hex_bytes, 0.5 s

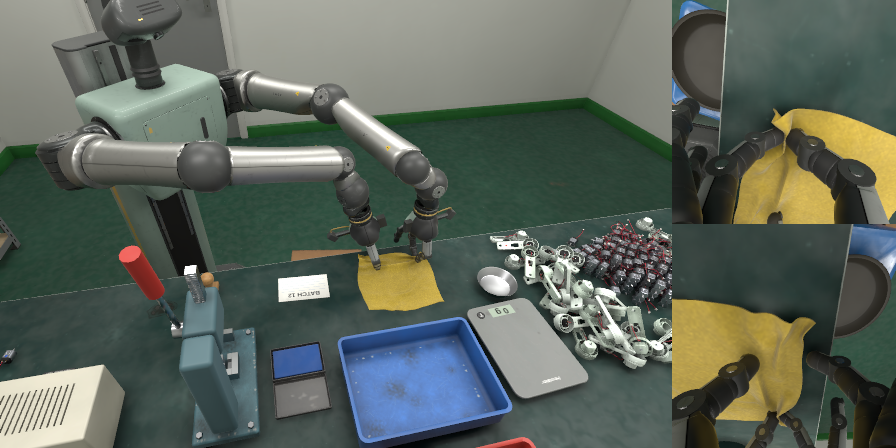R 106 741 722, 28 96 4, -19 1 98, 41, tips 0 -31 145, 23 103 129, 0 28 146, -23 102 129. L 225 740 730, 0 100 -1, 34 -1 -94, 0, tips 0 11 145, 23 -78 145, 0 -7 148, -23 -77 145. Camera 759, 0 65 76, 100 0 0

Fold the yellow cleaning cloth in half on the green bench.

8027BB80C8068087F7D7580084A7FF8008008008007EB7FF800800800800800800800800800FFF800800800800800800800800800800800800
